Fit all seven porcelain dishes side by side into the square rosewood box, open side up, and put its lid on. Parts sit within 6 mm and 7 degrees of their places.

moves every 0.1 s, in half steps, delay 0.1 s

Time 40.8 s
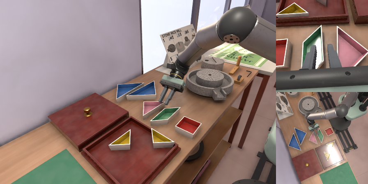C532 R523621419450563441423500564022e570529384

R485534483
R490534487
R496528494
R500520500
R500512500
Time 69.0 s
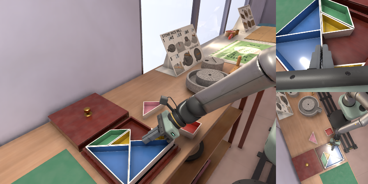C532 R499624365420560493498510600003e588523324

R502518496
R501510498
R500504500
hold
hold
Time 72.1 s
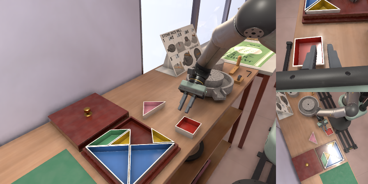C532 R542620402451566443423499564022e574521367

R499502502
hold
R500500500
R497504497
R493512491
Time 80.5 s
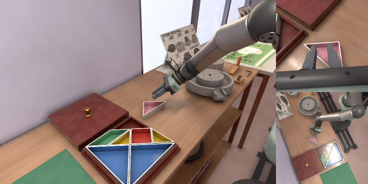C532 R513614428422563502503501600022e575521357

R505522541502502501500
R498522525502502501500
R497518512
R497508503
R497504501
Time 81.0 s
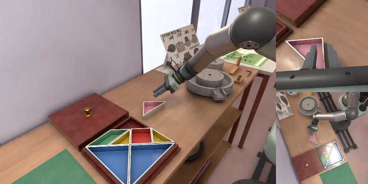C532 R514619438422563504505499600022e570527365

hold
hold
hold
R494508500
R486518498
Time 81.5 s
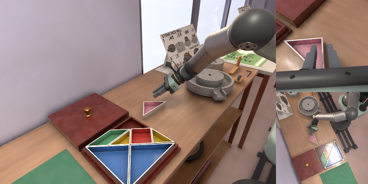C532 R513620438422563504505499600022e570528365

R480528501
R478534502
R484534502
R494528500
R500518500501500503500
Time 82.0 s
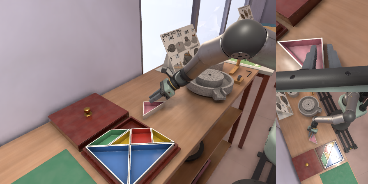C532 R509628438422563504505499600022e567534366

R500512500
R500506500500500500500
hold
hold
R500500500500500500478
hold
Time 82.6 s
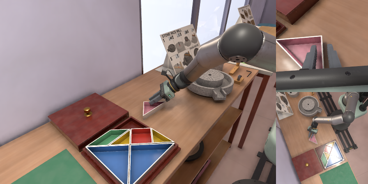C532 R509630438422562504505499600022e566536367

hold
hold
R500498500
R500488500496500498500
R500474500494500500500
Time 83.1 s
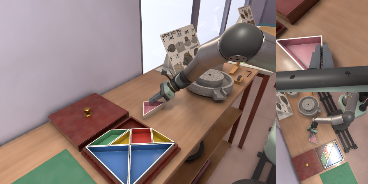C532 R509630438422562503504500600003e566536367

R499450502491500501500
R500434500491500501500
R502444501493500501500e517464501
R502466501496500500500
R500486500
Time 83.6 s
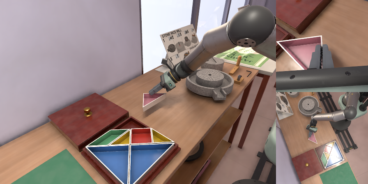C532 R509617438422562499505507600003e570527368

hold
hold
hold
R497498492499504502500
R492498484499510502500
R483496467498518499500
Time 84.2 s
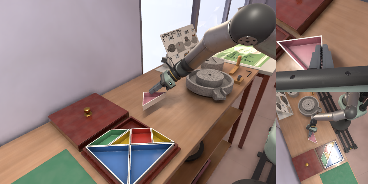C532 R509616438421562500506507600003e571525367

R476496453498526499500
R473496444500532500500
R471496438500534500500
R470494436500534500500
R470496436500534500500
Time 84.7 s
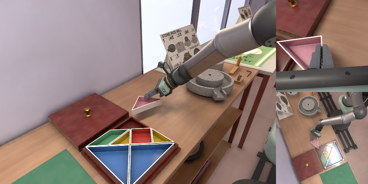C532 R502615425424562519530508595003e576522350

R472496437500534500500
R472496441500534500500
R475498446500530500500
R478502454500526500500
R483504463499520502500
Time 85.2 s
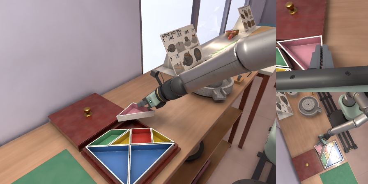C532 R495614408433562542558508581003e583522332

R486506471499514502500
R492508482500510500500
R495508491500506500500
R497504497
hold
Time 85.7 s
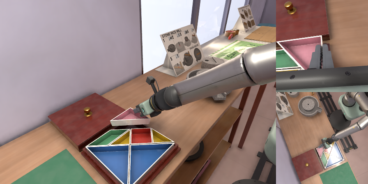C532 R491616401439562550569509572003e584527326

hold
R502506501
R502512501497500501500
R500514500
R500514500
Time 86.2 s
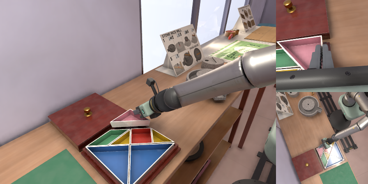C532 R491618401439562549569510572003e584528326

R502514496
R500512494
R500512496
R499516497
R500522500
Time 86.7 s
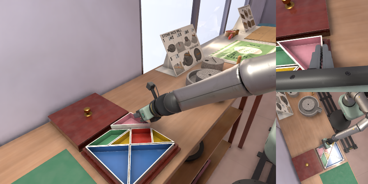C532 R491622400439562550569510572003e583531324

R501524503
R501518503
R500510500
R500506500
hold
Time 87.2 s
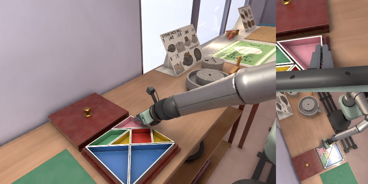C532 R491627401439562549569510572003e581536323

hold
R500502500500500500514
R500502500500500500510
hold
hold
R500492500
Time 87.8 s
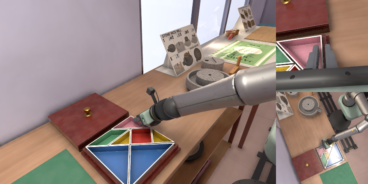C532 R491627401439562549568510572013e581536323

R500482500
R498466499
R493448501501498498500
R474442506503492499500
R445448514504484500500
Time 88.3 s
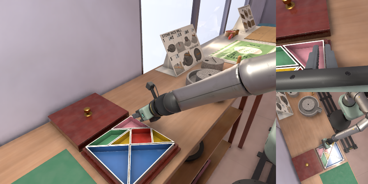C532 R491619401439562549568509573013e583529325

R421462519504478500539
R407476522504474500500
R403488520504472500500
R400494522504470500500
R402498522506470500500
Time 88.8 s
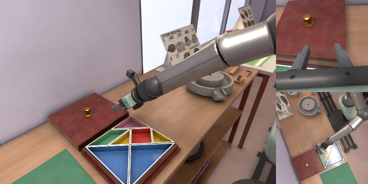C532 R470611406431561539552505585052e576524346

R407502522506472502500
R415504517504474502500
R426504517504476502500
R437502515501482503500
R450504510501486503500
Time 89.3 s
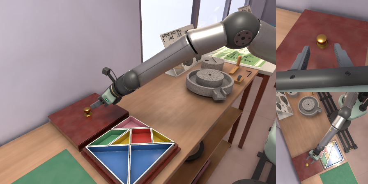C532 R445611411423559524530500596052e568532380

R464506509502490501500
R479510504500494500500
R490508502
hold
hold
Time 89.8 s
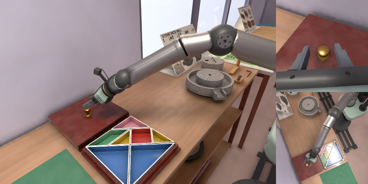C532 R437613414421559519522499597052e566543396

hold
R490508502
R481518505
R478532506
R480538507
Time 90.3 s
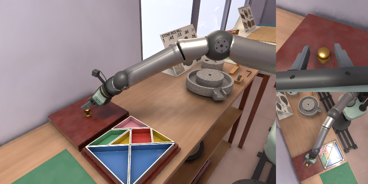C532 R434616414421559518522499597052e565547397

R487538505499500502500
R497532503
R501520498
R500512500
R499506502
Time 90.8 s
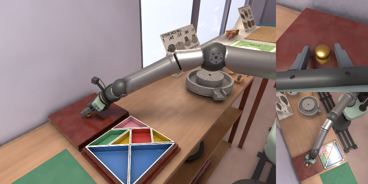C532 R432624415421558518522500598052e563557397

hold
hold
R500500500500500500460
R500500500500500500460
R500500500500500500465
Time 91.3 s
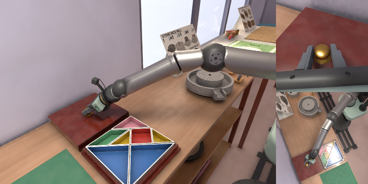C532 R432624415421558518522500598029e563558397

hold
R500498500
R500488500
R501472498
R500444500
R500428500
R502438501
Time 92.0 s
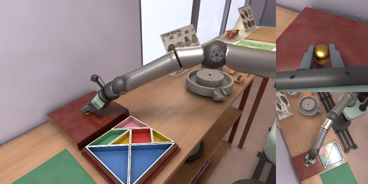C532 R432619415421559518522500597029e564554398

R499458497
R498480499
hold
hold
hold
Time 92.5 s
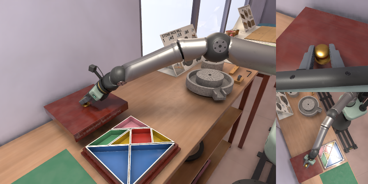C532 R432610415421559518522500597029e565549399

hold
R510496491
R523496477
R542496457
R558498444
R564498444501500498500
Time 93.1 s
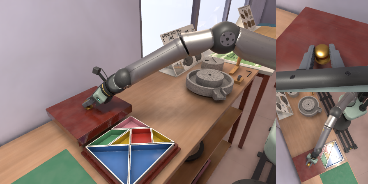C532 R439610408420558518522500598029e567540393

R563498448
R563498448501502498500
R567492437e530472370
R574492431e540476378
R577496428503502499500e545480385
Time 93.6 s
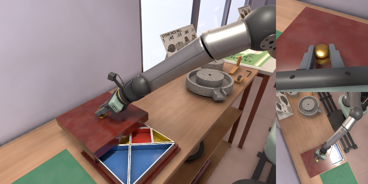C532 R456609392421559517522501598029e572525357

R576496425e551484393
R575500427e553488403
R571504432e552494416
R564508440e548500427
R552514452502502501500e538508440
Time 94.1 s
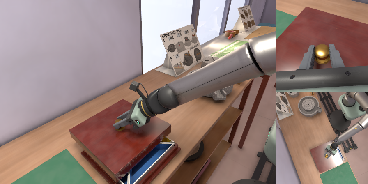C532 R477609373421559518523500597029e586521329

R539520464e527516451
R526522474e514518465
R514520486e505516478
R507512494e500512489
Re499506497
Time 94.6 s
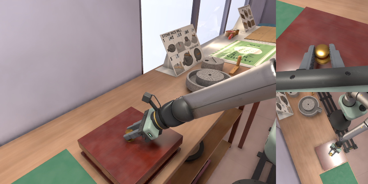C532 R484614365421558519523500597029e593524317

hold
hold
R498496499500498500500
R496494498
R498498499
R501502498
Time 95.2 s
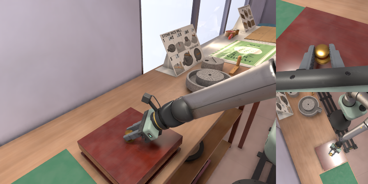C532 R484614365421559519523500597029e592524317

R503508499
R502512501
R500516500
R500516500
R502516501
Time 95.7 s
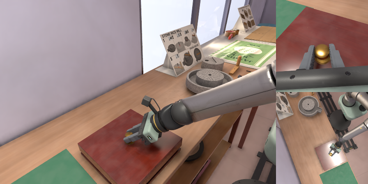C532 R484618365421559519523500597029e591528316

R502512501
hold
hold
R500502500500500500523
hold
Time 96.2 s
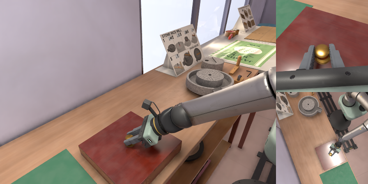C532 R484620365421558518522500597029e590530315

hold
hold
R502500501
R503488499
R505472498
R512448496
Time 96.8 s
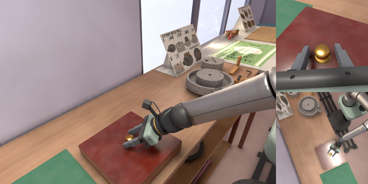C532 R484619365421558518522500597052e591529315

R519426495
R531416493
R539414490
R538422492
R535434493
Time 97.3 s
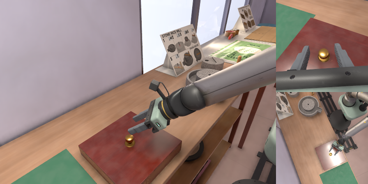C532 R491600363421558518522500597052e603511320

R528450494
R522460494
R512474496
R507484499
R503492499
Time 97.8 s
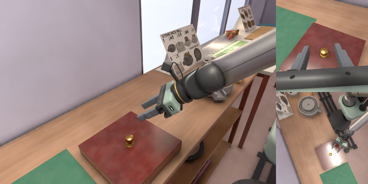C532 R498586362421558518523500597052e614500324

hold
hold
hold
hold
hold
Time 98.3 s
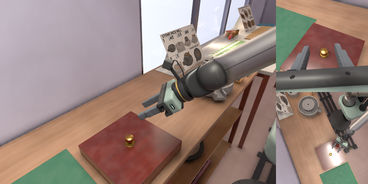C532 R499585361421558518523500597052e615499325

hold
hold
hold
hold
hold
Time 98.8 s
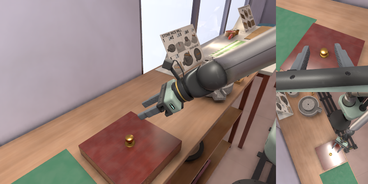C532 R499585361421558518523500597052e615499325

done
